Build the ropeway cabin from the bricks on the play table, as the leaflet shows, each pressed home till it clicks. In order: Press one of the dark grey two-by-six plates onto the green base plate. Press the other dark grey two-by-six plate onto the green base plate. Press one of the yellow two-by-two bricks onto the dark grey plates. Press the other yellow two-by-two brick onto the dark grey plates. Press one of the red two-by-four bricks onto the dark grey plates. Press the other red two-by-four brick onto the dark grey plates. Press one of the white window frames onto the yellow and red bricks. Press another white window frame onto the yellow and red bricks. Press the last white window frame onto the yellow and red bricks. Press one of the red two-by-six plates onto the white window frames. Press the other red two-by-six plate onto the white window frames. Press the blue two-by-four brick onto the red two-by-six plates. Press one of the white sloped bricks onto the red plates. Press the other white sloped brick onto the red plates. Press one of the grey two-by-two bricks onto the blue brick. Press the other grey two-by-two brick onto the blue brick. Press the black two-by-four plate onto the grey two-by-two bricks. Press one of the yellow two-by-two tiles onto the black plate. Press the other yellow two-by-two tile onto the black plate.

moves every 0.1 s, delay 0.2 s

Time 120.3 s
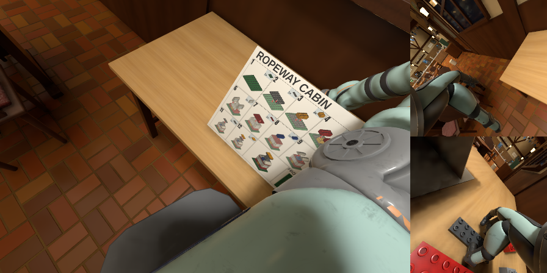C565 R604645350501600500428501570027t513512591i513566591m505536562e613537303 L453527312500600500550500413081t513510603i518411604m503410605e414484236 E470555

R505498495500497501500
R504498495
R501498497500499500500
hold
hold
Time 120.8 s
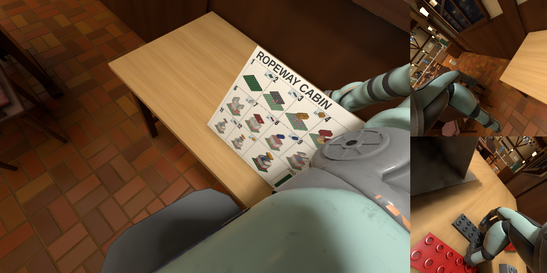C565 R606645348500600500426500567027t513512591i513566591m505536562e613537302 L453527312500600500550500413081t513510603i518411604m503410605e414484235 E470555

R500499499
hold
R500500498
R500501498
R500500498500501500500
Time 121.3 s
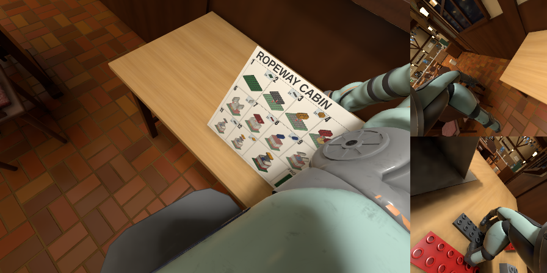C565 R606646348500600500425500567027t513512591i513566591m505536562e613537302 L453527312500600500550500413081t513510603i518411604m503410605e414484235 E470555

R500499498
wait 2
R499499499
hold
R500499498
R500499498
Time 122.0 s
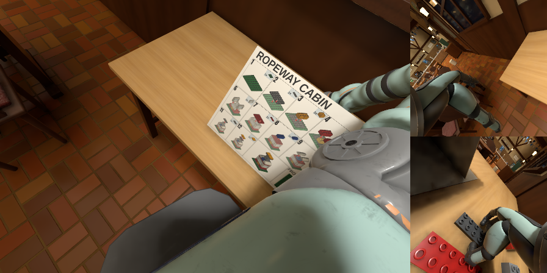C565 R606647348500600500426500567027t513512591i513566591m505536562e613538302 L453527312500600500550500413081t513510603i518411604m503410605e414484235 E470555

hold
R499500499
hold
R500498499
hold
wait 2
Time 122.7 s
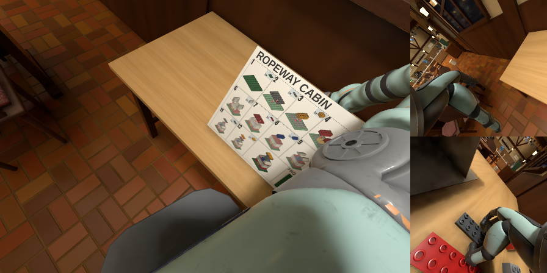C565 R606647348500600500426501567027t513512591i513566591m505536562e613538303 L453527312500600500550500413081t513510603i518411604m503410605e414484235 E470555

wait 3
Rt501505500i500495501
hold
hold
Ri501495500
Rt500501500i501495500
Rt500498500i501495500
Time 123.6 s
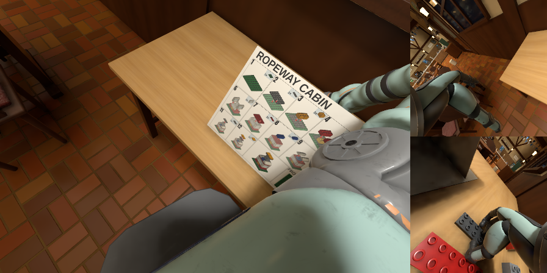C565 R606647348500600500426500567021t514516591i514562592m505536562e613538303 L453527312500600500550500413081t513510603i518411604m503410605e414484235 E470555

Ri500499500
Rt500501499i500498499m500500499
R500499499t500503499m501500497
R500500499t500504500i500497499
Rt500503500i500496499m500500497
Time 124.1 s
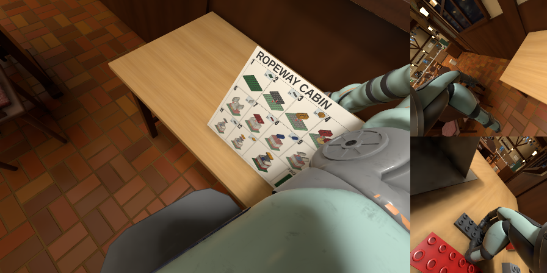C565 R606647348500600500426500567019t514515591i514558592m505536562e613538303 L453527312500600500550500413081t513510603i518411604m503410605e414484235 E470555

Rm500500497
hold
R499500499m500500498
hold
R499499499
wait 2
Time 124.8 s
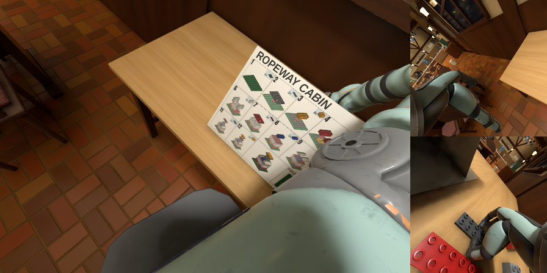C565 R606647348500600500426500567017t514518591i514558591m505536557e613539303 L453527312500600500550500413081t513510603i518411604m503410605e414484236 E470555

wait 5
R500493499
R500487499
R501484498
R503484495501499500500
R508486488501498500500
R514491482500496500500
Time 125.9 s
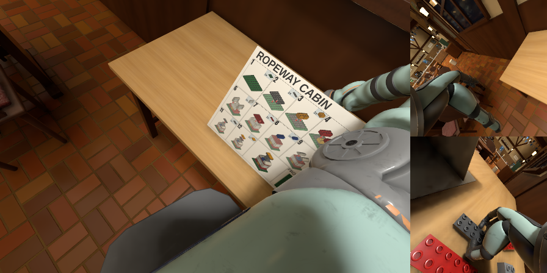C565 R606643347500600500426500567017t514518591i514557592m505536557e614535301 L453527312500600500550500413081t513510603i518411604m503410605e414484235 E470555

R518497479500496500500
R518501479500496500500
R513504485500497500500
R507507491500498500500
R502506495
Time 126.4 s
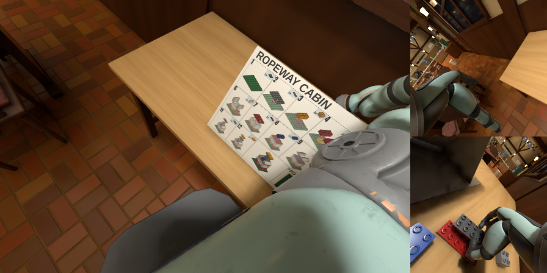C565 R614640339500600501422500563017t514518591i514557592m505536557e615532299 L453527312500600500550500413081t513510603i518411604m503410605e414484235 E470555

R499504498
hold
R499499499
hold
hold
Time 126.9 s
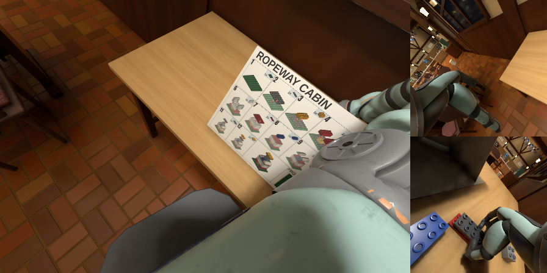C565 R615643337500600501421500561017t514518591i514557592m505536557e615534299 L453527312500600500550500413081t513510603i518411604m503410605e414484235 E470555

R500499499t500501499i500498499
R500500499t500500501i500499500
Rt500499500i500501500
Rt500498500i500502500
Rt500497500i500503500
Rt500496500i500503500
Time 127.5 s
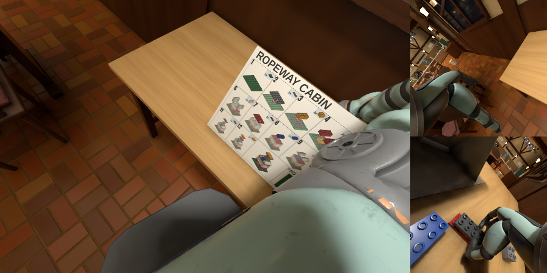C565 R615644337500600501421500561017t514518591i514558592m505536557e615535300 L453527312500600500550500413081t513510603i518411604m503410605e414484236 E470555

Rt498493500i499508499m500500502
Rt499496500i499507500m500500504
Rm500500505
hold
Ri500501500
